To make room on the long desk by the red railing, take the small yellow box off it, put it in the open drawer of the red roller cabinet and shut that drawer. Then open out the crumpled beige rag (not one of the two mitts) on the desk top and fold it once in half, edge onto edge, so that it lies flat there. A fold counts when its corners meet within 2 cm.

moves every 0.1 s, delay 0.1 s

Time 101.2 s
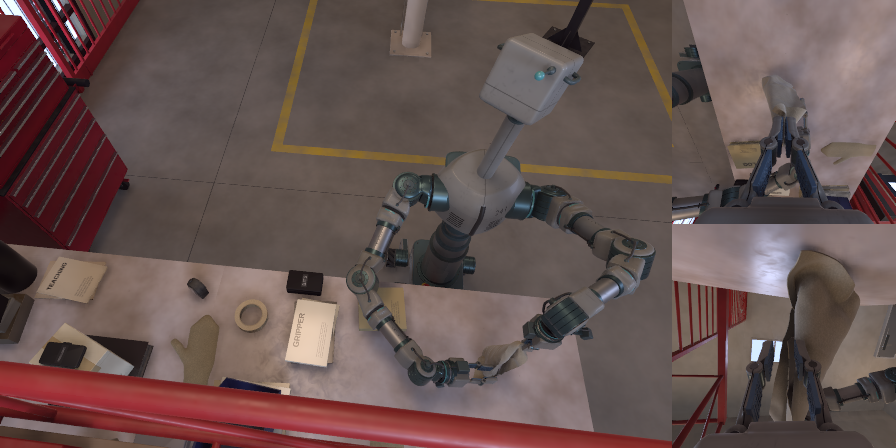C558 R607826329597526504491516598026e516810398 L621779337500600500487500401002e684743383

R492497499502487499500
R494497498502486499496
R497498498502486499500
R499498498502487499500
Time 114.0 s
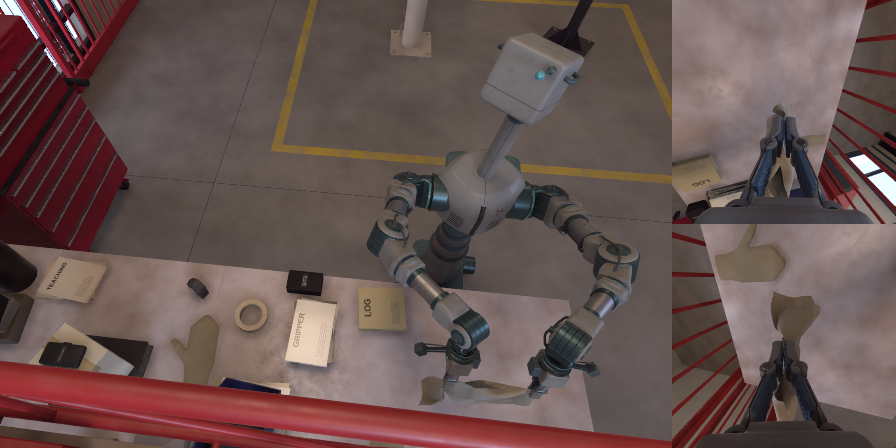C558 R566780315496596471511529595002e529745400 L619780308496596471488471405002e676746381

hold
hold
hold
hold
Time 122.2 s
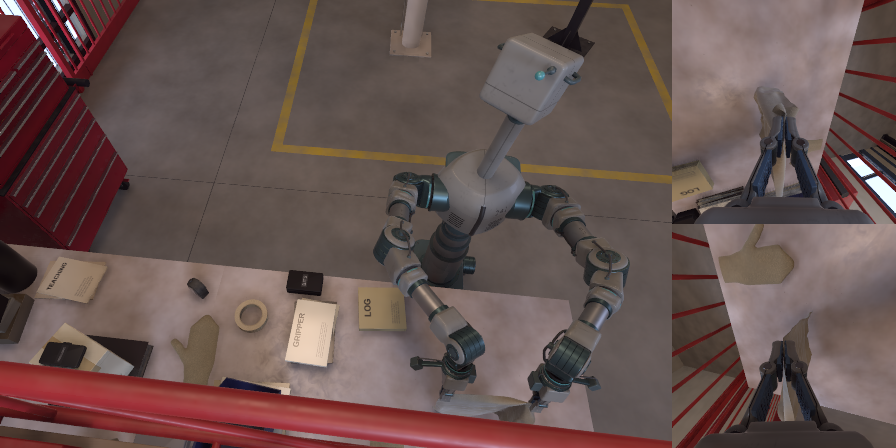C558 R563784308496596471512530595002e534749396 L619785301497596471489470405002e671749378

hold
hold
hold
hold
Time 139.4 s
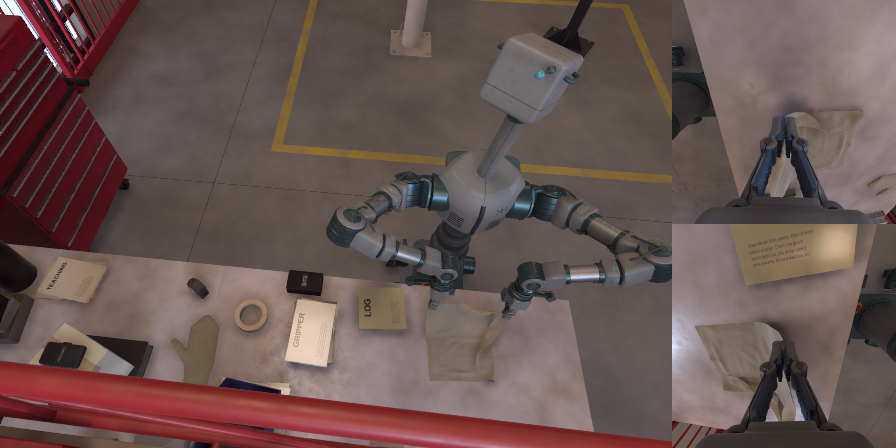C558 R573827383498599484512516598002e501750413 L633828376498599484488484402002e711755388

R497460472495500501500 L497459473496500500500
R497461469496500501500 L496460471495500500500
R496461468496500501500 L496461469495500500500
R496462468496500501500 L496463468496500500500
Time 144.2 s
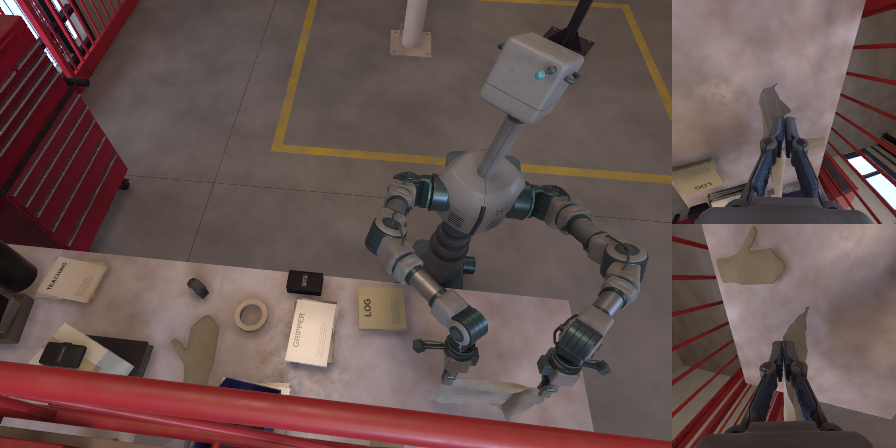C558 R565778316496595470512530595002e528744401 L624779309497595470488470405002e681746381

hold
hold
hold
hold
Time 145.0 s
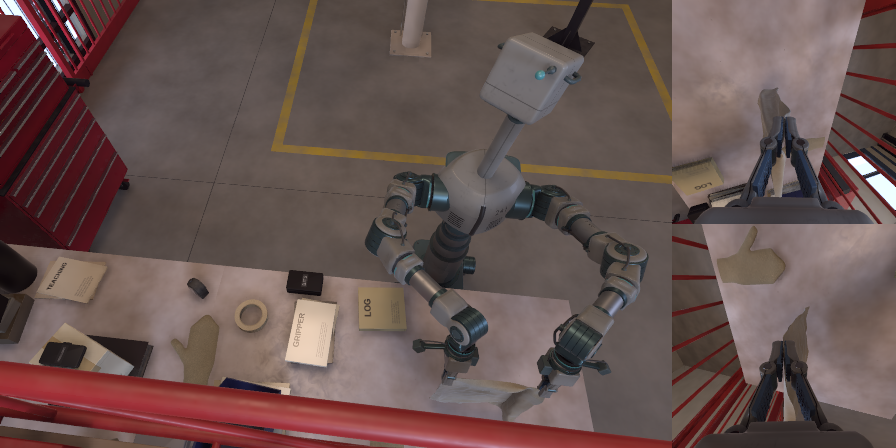C558 R565778316496595470512530595002e528744401 L624779309497595470488470405002e681746381

hold
hold
hold
hold
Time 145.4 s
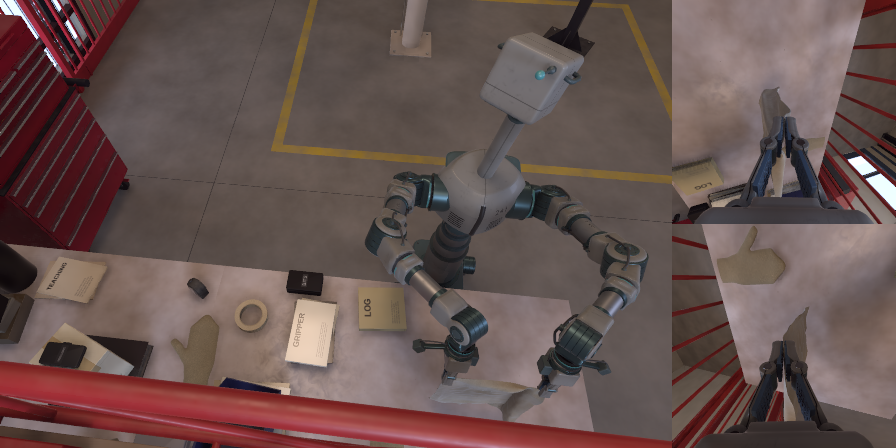C558 R565778316496595470512530595002e528744401 L624779309497595470488470405002e681746381

hold
hold
hold
hold
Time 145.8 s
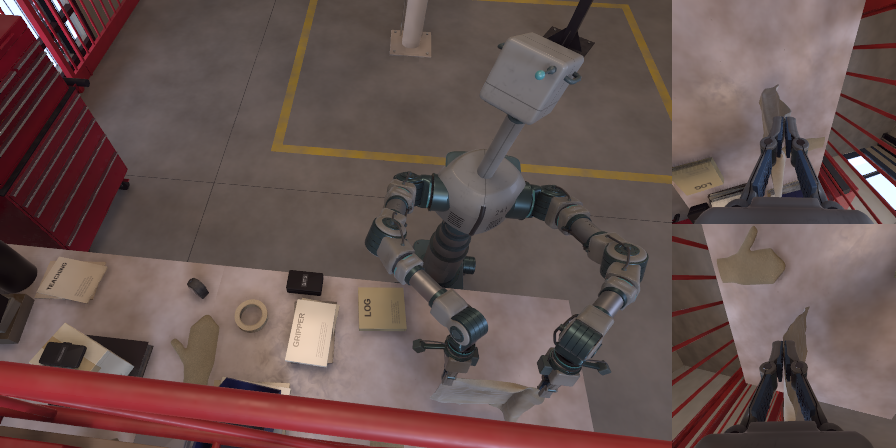C558 R565778316496595470512530595002e528744401 L624779309497595470488470405002e681746381

hold
hold
hold
hold
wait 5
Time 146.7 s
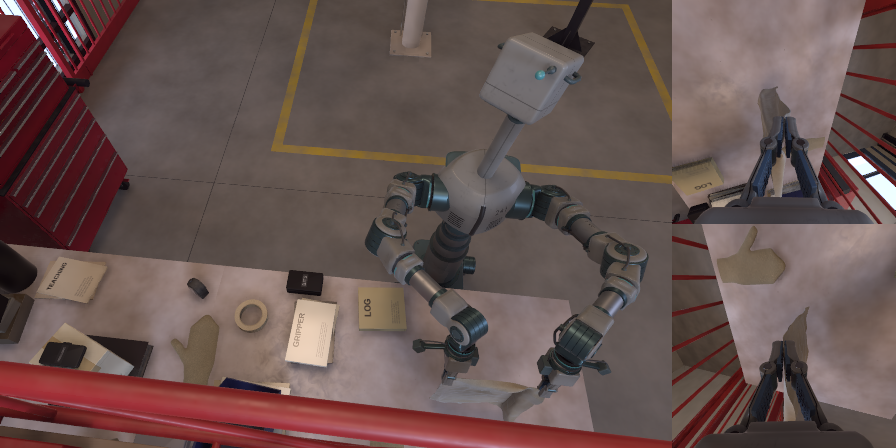C558 R565778316496595470512530595002e528744401 L624779309497595470488470405002e681746381

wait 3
R499499502 L501499502
R499500502 L502499502
R498501502 L502500502
R498501502500500499500 L502500501
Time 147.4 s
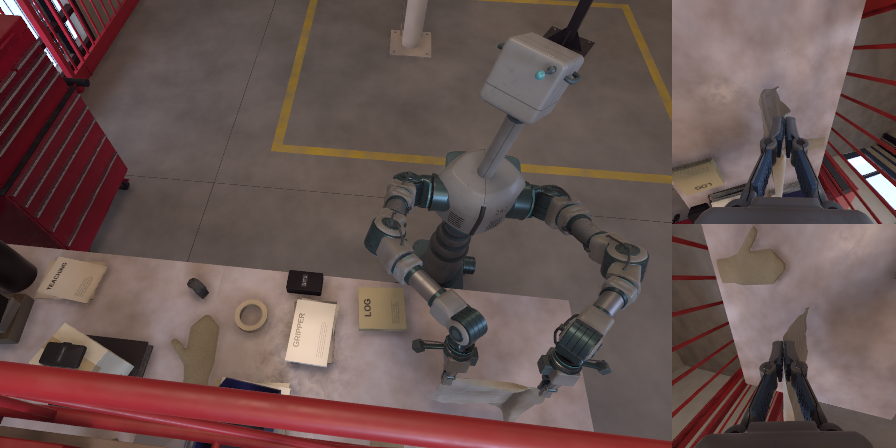C558 R564779316496595470512530595002e527744401 L625779309497595470488470405002e681746381

R498501502 L502500501
R498501502 L502500501500499501500
hold
L501499502500500500500
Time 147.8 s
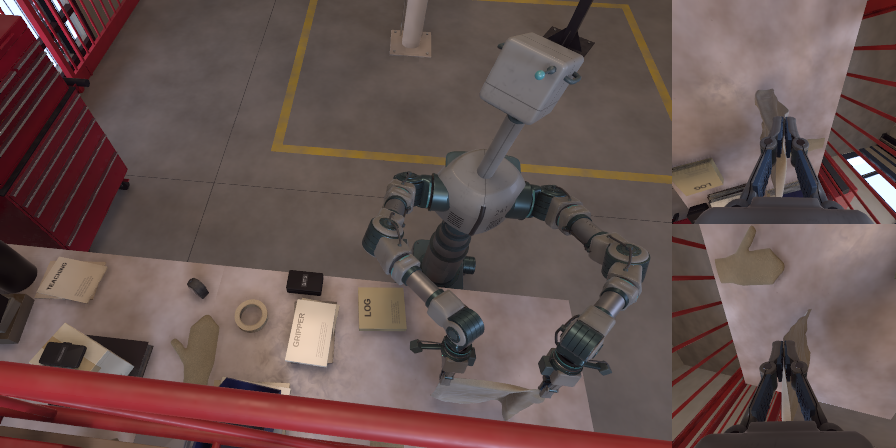C558 R564780316497595470512530595002e526745401 L625780309496595471489470405002e682746381

R500498501
hold
hold
hold
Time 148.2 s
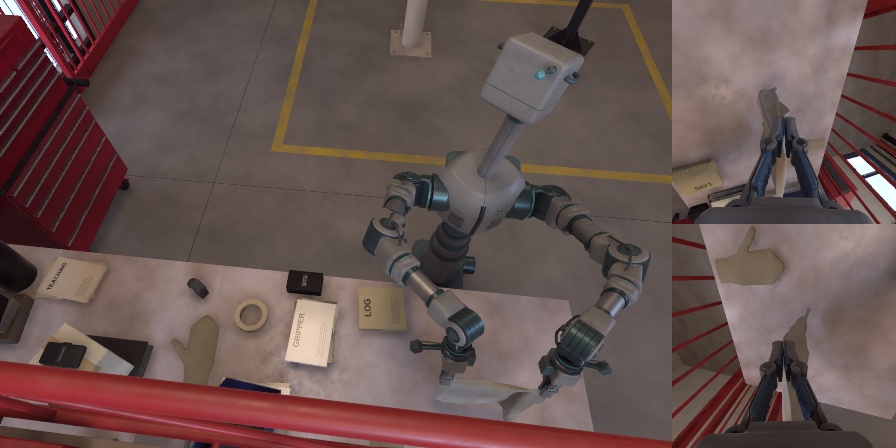C558 R564780316497595471512530595002e526745401 L625780309496596471489470405002e682746381

hold
hold
hold
hold
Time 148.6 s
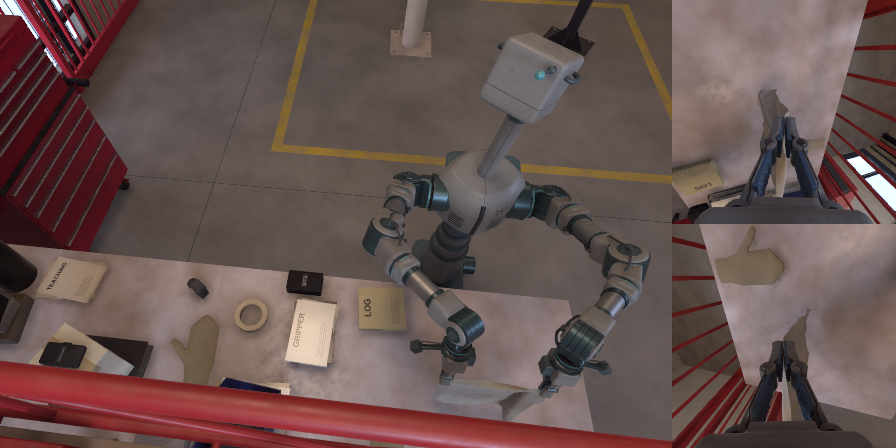C558 R564780316497595470512530595002e526745401 L625780309496596471489470405002e682746381

hold
hold
hold
hold
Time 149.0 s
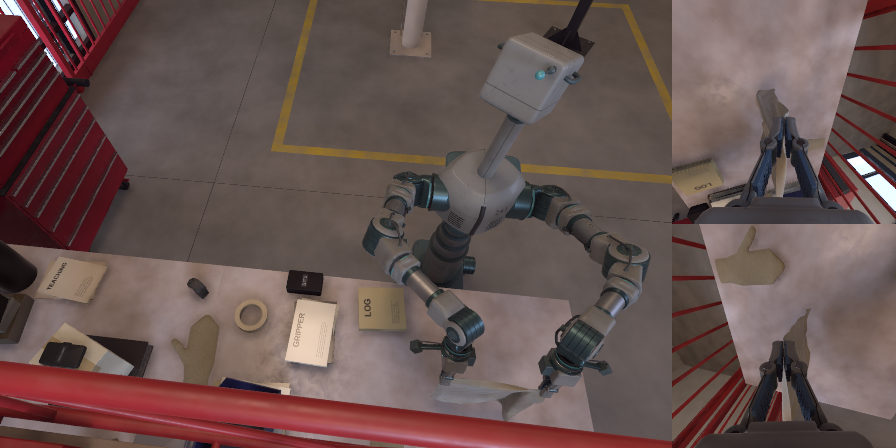C558 R564780316497595470512530595002e526745401 L625780309496596471489470405002e682746381

hold
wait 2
R500498502501500500500 L500499502501500502500
R500498502502500500500 L501499502502501504500
R501499503503500500500 L502500503504502507500
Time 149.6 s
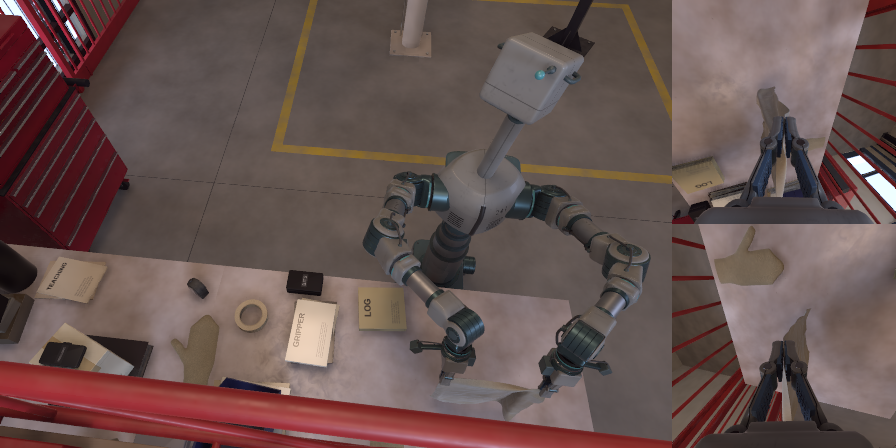C558 R564780316497596472512529595002e527745401 L625780309495596472489471405002e682746381

R501499503505500500500 L502500503506502509500
R500499503506500500500 L501500503507502510500
R500499503506500500500 L501501503507502511500
R500499503505500500500 L501501503507502512500
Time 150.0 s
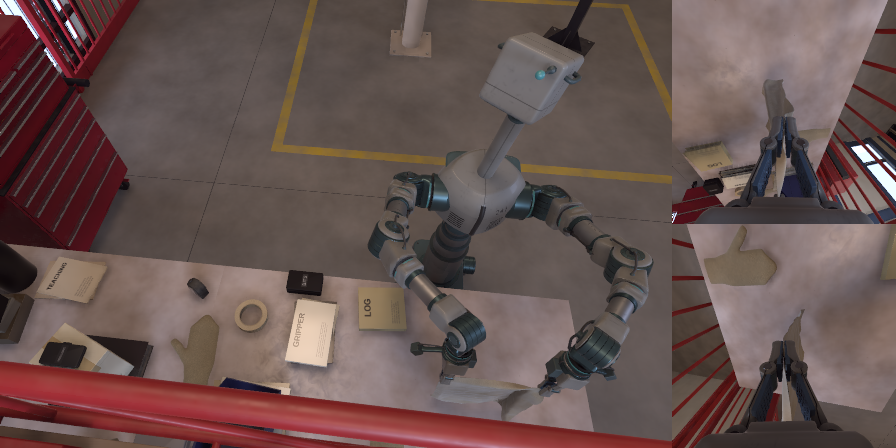C558 R564780317497598479512521597002e530745399 L626781310481596481489478403002e685749380

R500499503506500500500 L502500503507502512500
R500499503506500500500 L501500503507503511500
R500499504505500499500 L501500502507503510500
R500499504504500500500 L501500502505502508500
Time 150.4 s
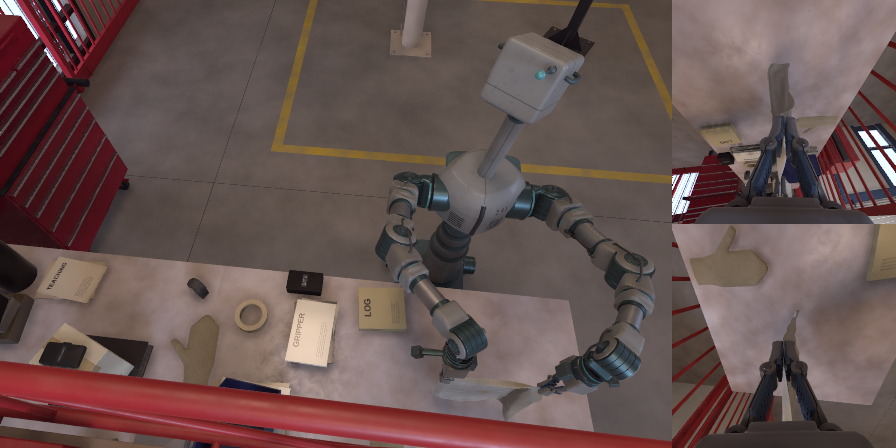C558 R564780318498599487512513598002e535747397 L626781310465593492488487402002e688754379

L500499503503501505500
R500499503501501500500
hold
hold
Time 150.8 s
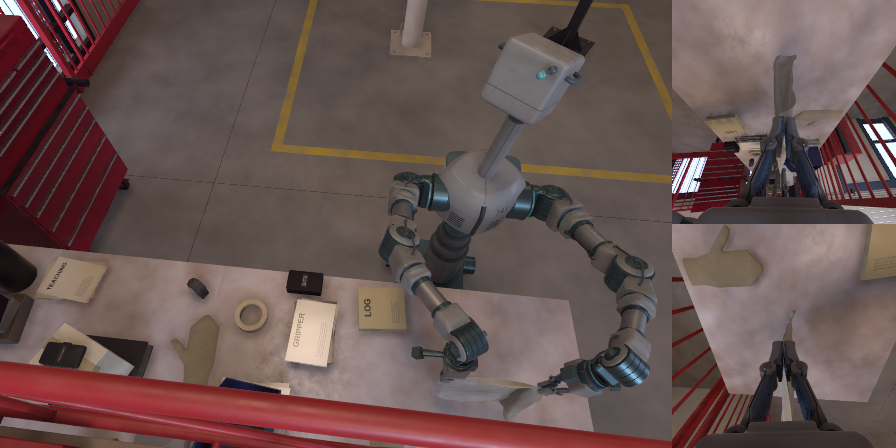C558 R564780318498600490512510599002e537747396 L626781310459591496487490401002e689757378

hold
hold
hold
R498499502
hold
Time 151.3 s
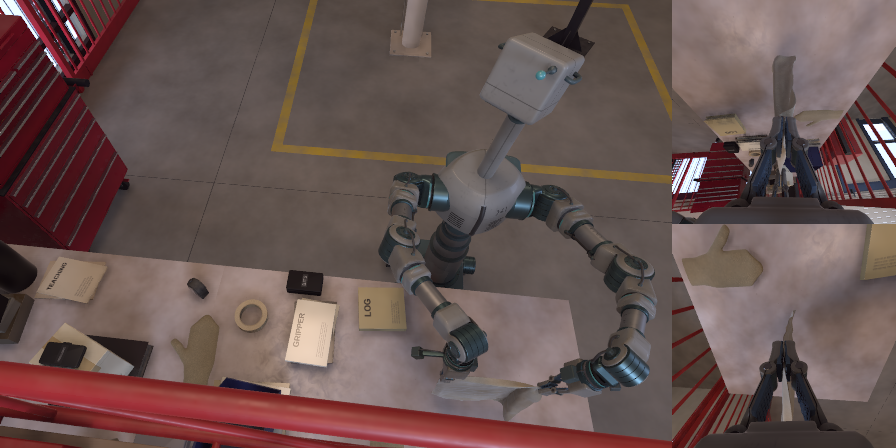C558 R564780318498600490513510599002e537747396 L626781310459591496487490401002e689757378

hold
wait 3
R503499505 L505500504
R509500508 L510501507500500499500
R517501512 L518502512500499498500
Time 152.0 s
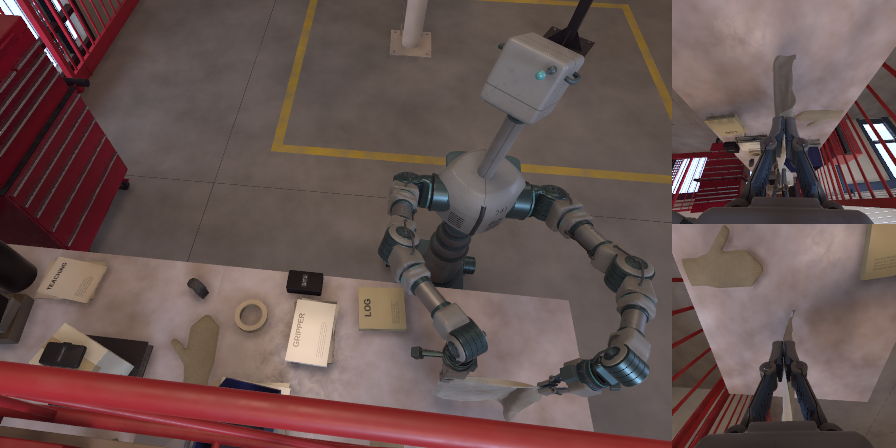C558 R564780318498600490513510599002e537747396 L627782310459591496487490401002e690757378

R523502515 L524503515500499497500e522498508
R526503517 L527504516499500497500e524500508
R525504517 L525505515500500497500e521502508
R520507514500499499500e502499500 L520509513500500496500e516504506
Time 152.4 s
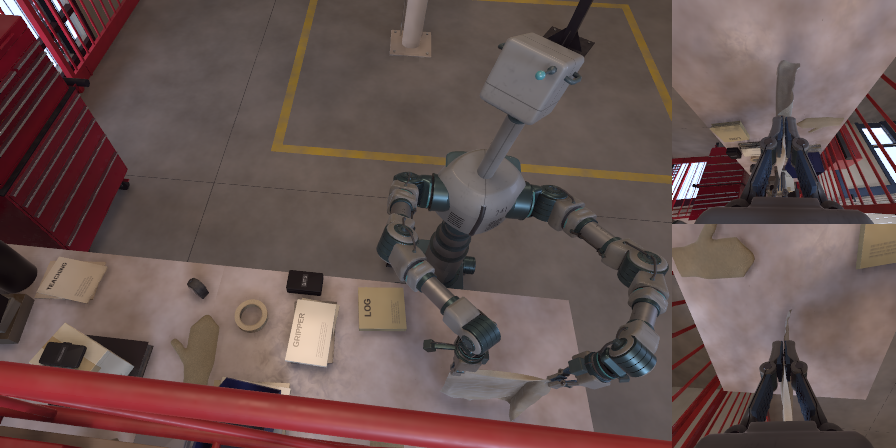C558 R573782323498599490513510599002e536746397 L636784316462592495488490401002e701756382

R513510512 L513511511500500496500
R505512509 L505513509500499496500
R498512506 L499512506500499496500
R490511502 L491511502499500496500
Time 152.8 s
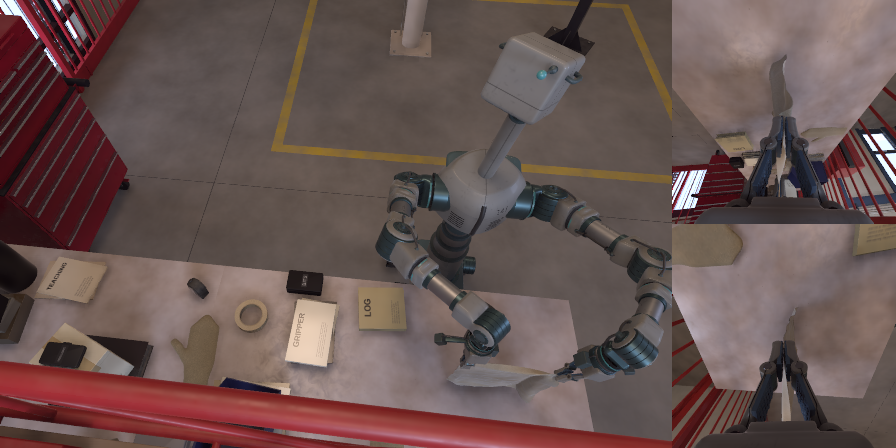C558 R580786328498599490512511599002e534745398 L642789320467594494488490401002e708758385

R484509499 L484509499499500497500
R479508498499500500500 L480508497499500497500
R479507497 L479507496498500498500
R479508495499500500500 L479507495498500498500
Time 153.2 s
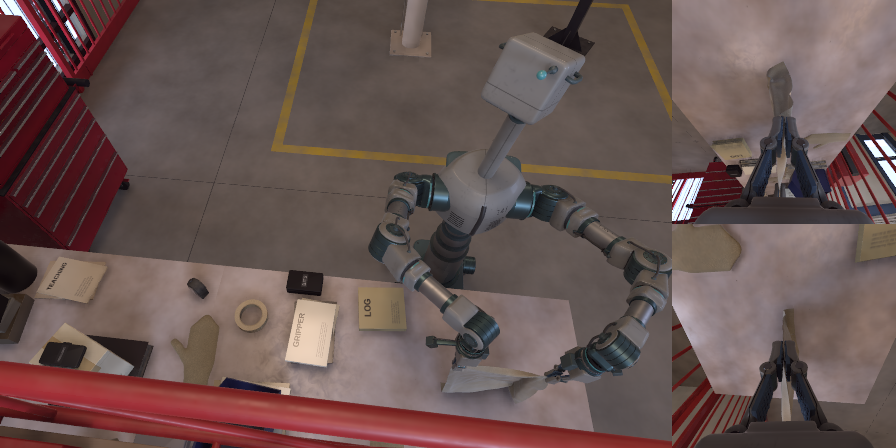C558 R575791327498599489512511599002e529747398 L637794319471596493488490401002e704758382

R480508492498500500500 L480507493498499498500
R481509488497500500500 L482508488497499498500
R482510485497500501500 L483508485496499497500
R483511483496500501500 L484508483495500498500
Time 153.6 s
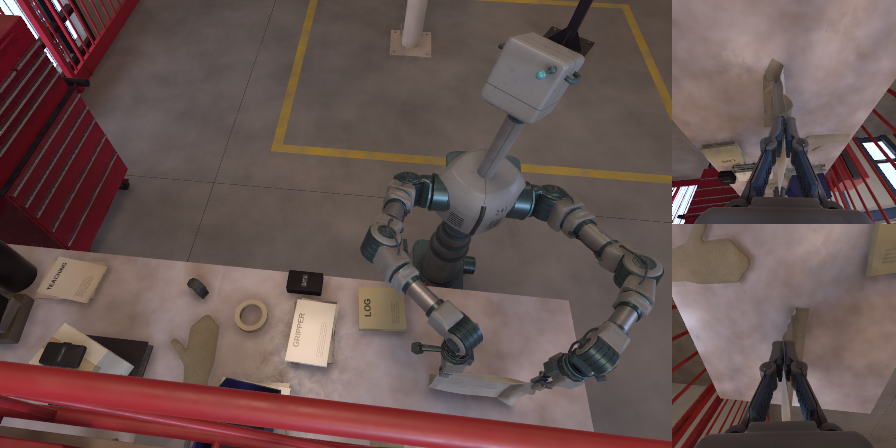C558 R566795323499599487512513598002e525750398 L629798315475596490488487402002e696759379

R485512482496500501500 L486509482495500498500
R488512481496500501500 L489509480495500499500
R492512480496500500500 L492509479495499499500
R494511479495500500500 L494510479496499500500
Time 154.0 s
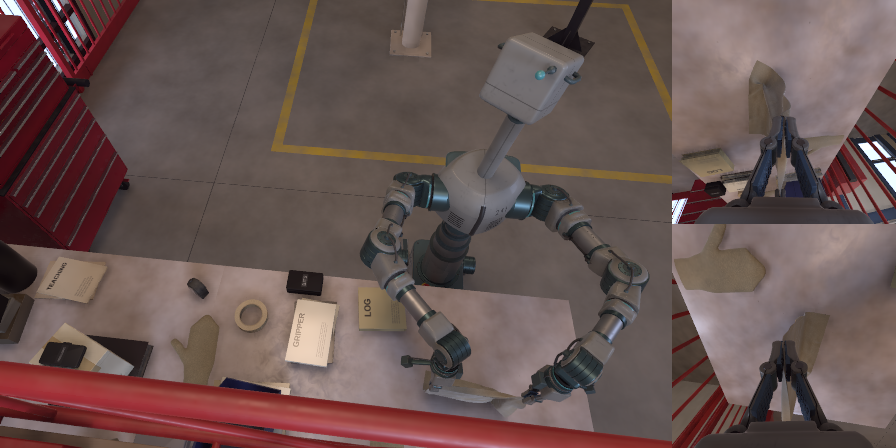C558 R560801315498598482512518598002e525755396 L622802307477596485488482402002e687761376

R495510480495500501500 L496509480496500501500
R496508485496500501500 L497507485496500501500
R498505490 L498504490497500500500
hold
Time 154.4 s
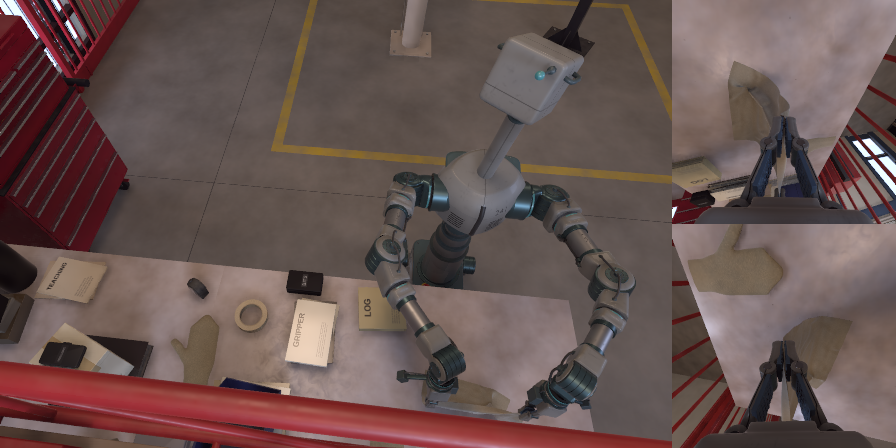C558 R558806306497597477511523597002e529759393 L620807298477595480488477403002e680764374

L501499500499500500500
R500498502499501500500 L501498502
hold
hold
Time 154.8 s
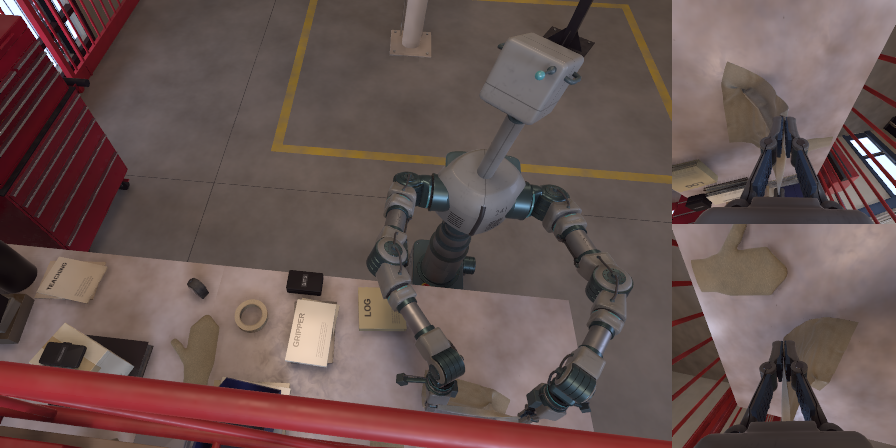C558 R557806305497597476512524596002e530760393 L620807296477595479488475404002e679765373

hold
R500498502
R501497502
hold
hold
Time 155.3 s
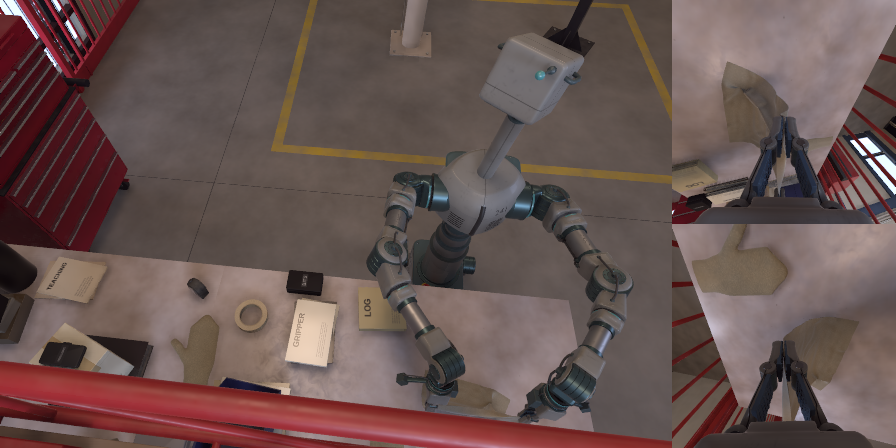C558 R558806304497597476512524596002e530760393 L620807296477595479488475404002e679765373

hold
R501495504 L501495504
R501491507 L501491507
R502484512 L502484511
R503478516 L503478515
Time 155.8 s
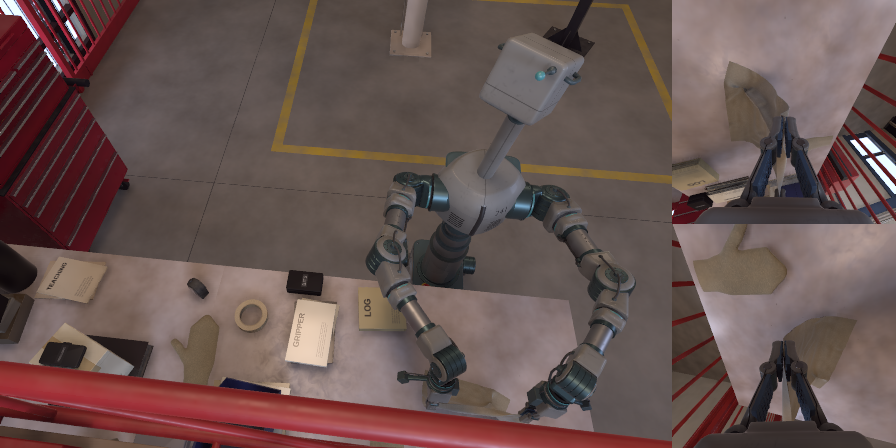C558 R558804306497597476512525596002e529759393 L620805298477595479488475404002e680764374

R503474520 L503474520
R503473523501500500500e494484509 L503474523501500500500e509485507
R503475525502500500500e494485510 L504476525502500500500
R503478527503500500500e494488509 L504479527503500499500
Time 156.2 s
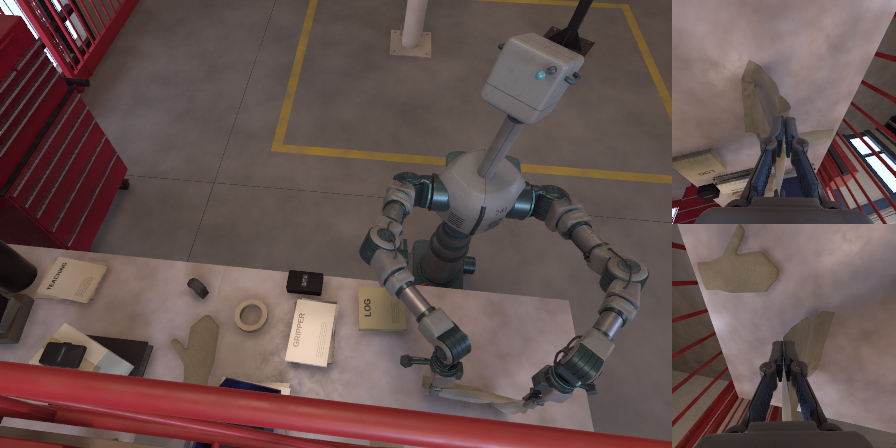C558 R559794314497597476512525596002e524752398 L621795306477595479488476404002e686758377

R503484529504500499500e491491509 L503485529504500499500
R503489532504500499500 L503490531504500500500
R503495534504500499500 L503496534504500500500
R504501536505500500500 L504501536504500499500
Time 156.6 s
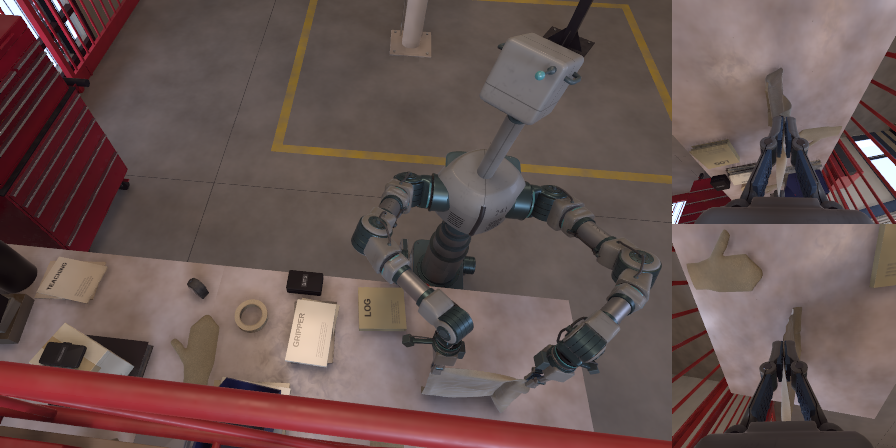C558 R561788327497598480512521597002e519746403 L623790318478596483488480403002e693753380

R504508537 L503507537504500499500
R504514537503500499500 L503513537
R504519538 L504518538502500500500
R504523538502500499500e483505510 L504522538e519506506
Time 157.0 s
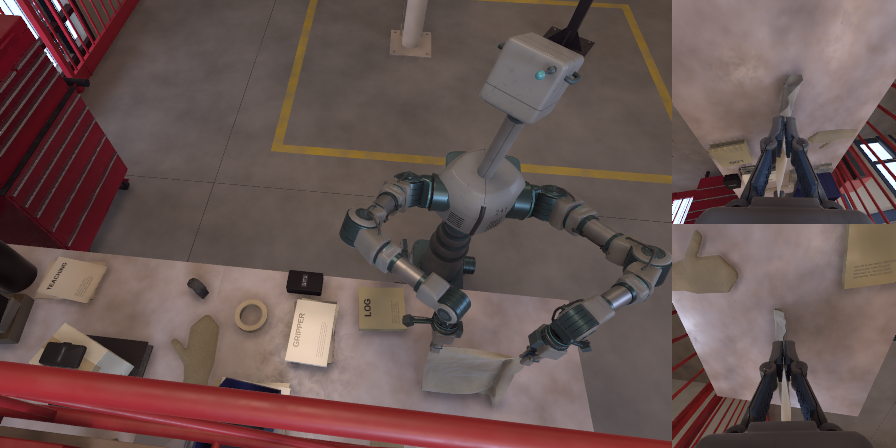C558 R563793342498599483512517598002e511745409 L624795334479597486488483402002e702753383

R504527537e485505509 L504526537e517507506
R504529536 L504528535e516509505
R504530535 L504529534e515511504
R504531533 L504530532e513512503
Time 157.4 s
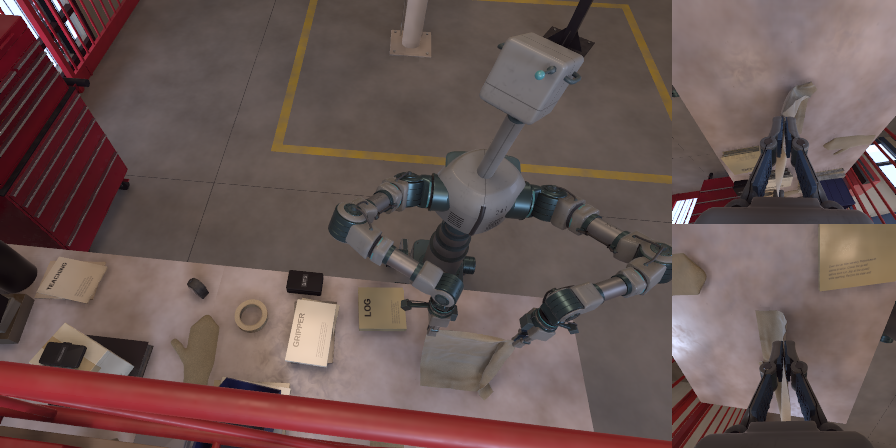C558 R564805357498599484512516598002e503747414 L626806349479597486488484402002e711756387

R505534532 L504533531e511513502
R504535530 L504534529e509514501
R504534529 L504534529e508512501
R504534529501500500500 L504533529
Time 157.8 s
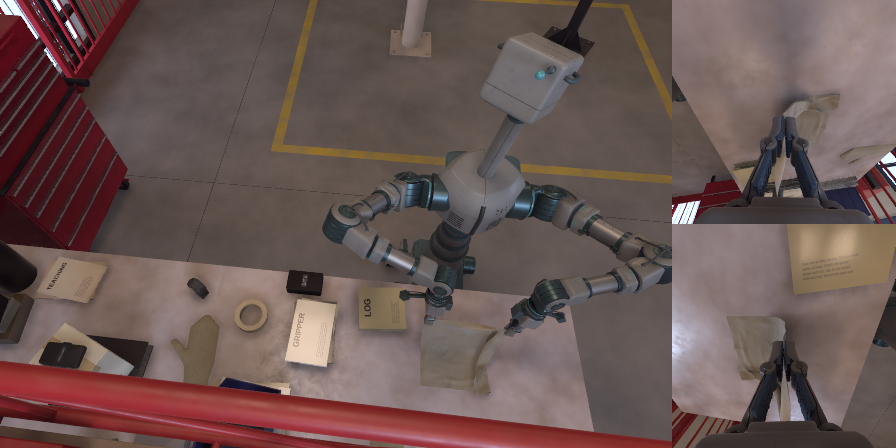C558 R566820369498599484512516598002e499751416 L628821361479597487488484402002e716761389

R504533530 L503532529
R504532529501500499500 L503531528501500500500
R504528526502500499500 L503527526
R503524525 L503524525502501500500
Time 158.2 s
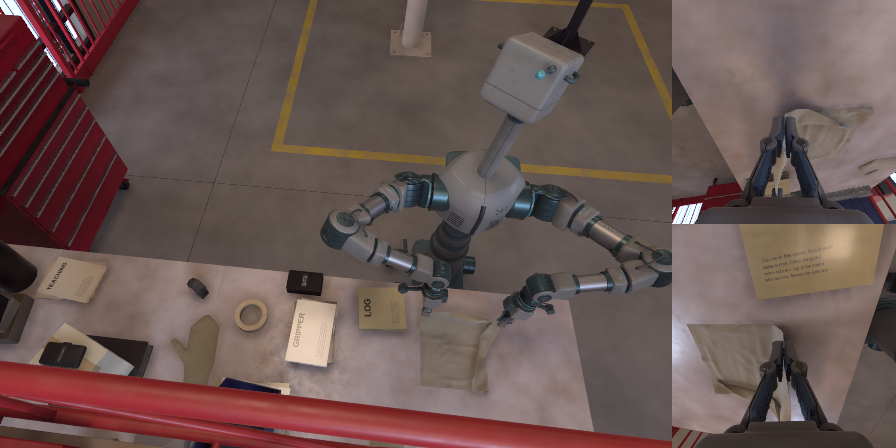C558 R568835381498599485512515598002e497756414 L630836373479597488488485402002e719766389

R503520524502499500500 L503520523
R502517522e502507495 L503517520502500500500
R502513517502500499500 L502514517
R502510514503500499500 L501511514502500500500
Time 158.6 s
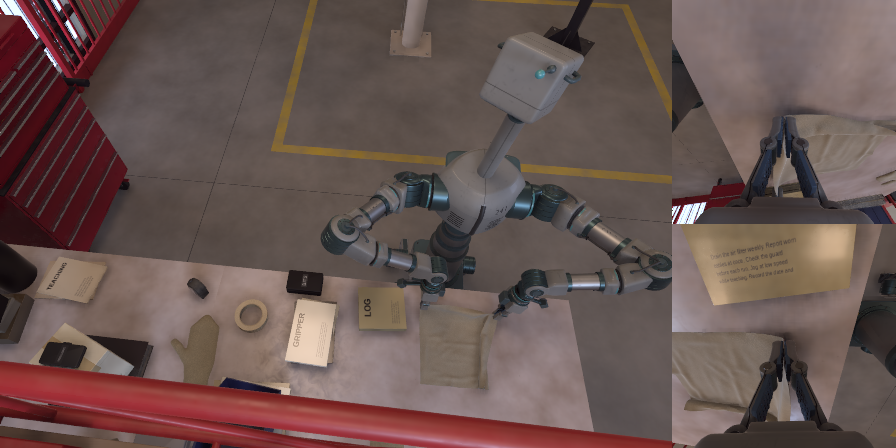C558 R569844390498599487511513598002e497760412 L631844382479597490488487402002e720771388

R501508510 L501508510502500499500
R500504505501500500500 L501504505
R500501503 L500501503501500500500
hold
